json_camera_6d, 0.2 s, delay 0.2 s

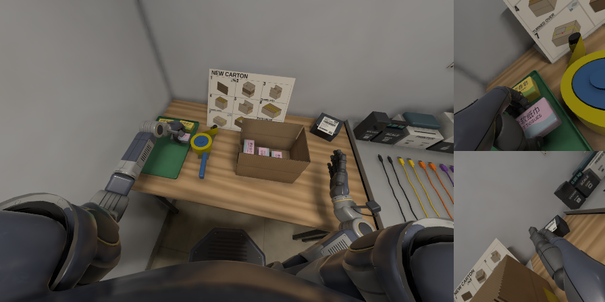R 348 43 576, -64 -64 43, 77 -53 36, 29, tips 55 104 75, 26 143 96, 5 153 102, -18 145 97, -40 123 85. L -251 -76 824, 1 50 87, -22 85 -48, 46, tips 17 -18 124, 21 -79 125, 4 -79 125, -13 -78 121, -27 -77 109. Base. Head 3 56. Camera 1435, 0 -56 -83
{"right": {"position": [0.348, 0.043, 0.576], "rotation": [0.000, -0.558, -0.830, 0.770, -0.530, 0.356], "gripper": 0.029, "thumb": [0.055, 0.104, 0.075], "index": [0.026, 0.143, 0.096], "middle": [0.005, 0.153, 0.102], "ring": [-0.018, 0.145, 0.097], "little": [-0.040, 0.123, 0.085]}, "left": {"position": [-0.251, -0.076, 0.824], "rotation": [0.976, 0.181, -0.120, -0.216, 0.847, -0.485], "gripper": 0.046, "thumb": [0.017, -0.018, 0.124], "index": [0.021, -0.079, 0.125], "middle": [0.004, -0.079, 0.125], "ring": [-0.013, -0.078, 0.121], "little": [-0.027, -0.077, 0.109]}, "base": [0.000, 0.000, 0.000], "head": [0.060, 0.978]}

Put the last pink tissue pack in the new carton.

{"right": {"position": [0.348, 0.043, 0.576], "rotation": [0.000, -0.556, -0.831, 0.770, -0.530, 0.355], "gripper": 0.029, "thumb": [0.055, 0.104, 0.075], "index": [0.027, 0.144, 0.097], "middle": [0.005, 0.153, 0.102], "ring": [-0.017, 0.145, 0.098], "little": [-0.040, 0.123, 0.086]}, "left": {"position": [-0.251, -0.080, 0.819], "rotation": [0.976, 0.180, -0.120, -0.216, 0.848, -0.484], "gripper": 0.031, "thumb": [0.017, -0.047, 0.116], "index": [0.020, -0.060, 0.122], "middle": [0.004, -0.069, 0.123], "ring": [-0.012, -0.073, 0.121], "little": [-0.027, -0.074, 0.109]}, "base": [0.000, 0.000, 0.000], "head": [0.061, 0.978]}
